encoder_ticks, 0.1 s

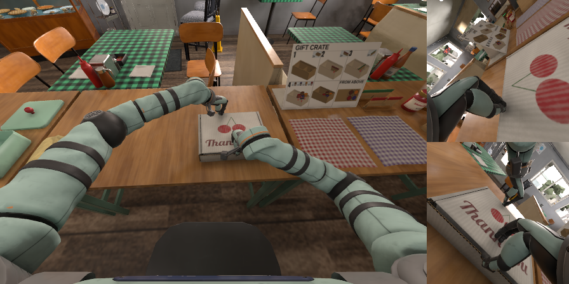R joints 44 34 -45 127 61 -124 106, 441 -85 80, 3 0 -100, 100 7 3, 45, tips 13 10 104, 17 68 105, 3 68 105. L joints 79 25 -66 63 87 -49 14, 628 -37 79, 7 -8 -99, -63 77 -11, 0, tips 10 -36 104, 16 -39 104, 3 -41 105. Torso joints 229. Base. Head 0 47. Camera 143 0 542, 57 0 -82, 0 -100 0
2552,2436,1531,3489,2747,636,3253,45,13,10,104,17,68,105,3,68,105,2948,2337,1291,2762,3035,1488,2204,0,10,-36,104,16,-39,104,3,-41,105,229,0,0,2048,2048,2583

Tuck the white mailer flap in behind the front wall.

2524,2450,1491,3518,2612,698,3240,46,13,11,104,17,68,105,3,68,105,2944,2333,1291,2755,3034,1492,2197,0,14,-47,100,16,-32,101,4,-37,103,229,0,0,2048,2048,2583
